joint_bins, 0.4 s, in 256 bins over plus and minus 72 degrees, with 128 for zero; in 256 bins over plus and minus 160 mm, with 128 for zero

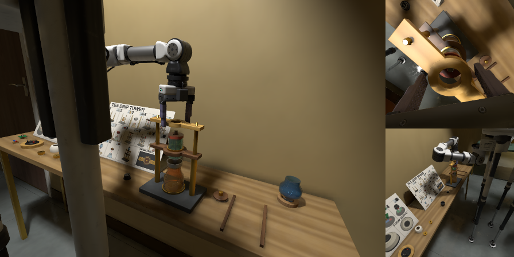R joints -41 100 73 141 70 93 29, 486 -150 280, 0 0 -100, 76 -65 0, 80. Torso joints 661. Base. Camera -72 -369 432, 92 26 -28, 29 -96 6

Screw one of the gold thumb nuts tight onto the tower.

127 131 121 125 121 131 127 187 128 128 128 128
